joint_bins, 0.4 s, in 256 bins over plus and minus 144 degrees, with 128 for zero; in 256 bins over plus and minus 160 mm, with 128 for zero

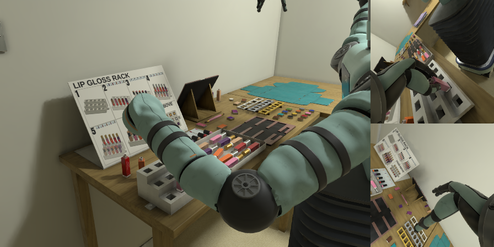R joints 53 135 -11 97 157 -95 41, 377 -415 484, 0 0 -100, 100 0 0, 81, tips 13 -10 103, 18 89 104, 3 89 105. L joints 51 56 -27 91 142 -117 -34, 479 234 92, -1 0 -100, 36 93 0, 13, tips 12 -27 104, 17 -52 105, 3 -52 105. Torso joints 190. Base. Camera 225 791 466, 37 -85 -37, -92 -40 0

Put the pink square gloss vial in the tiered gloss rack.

128 128 128 128 128 128 128 255 128 128 128 128 128 128 128 128 128 127 127 128 128 126 129 127 1 128 128 128 128 128 128 128 128 128 128 128 128 128
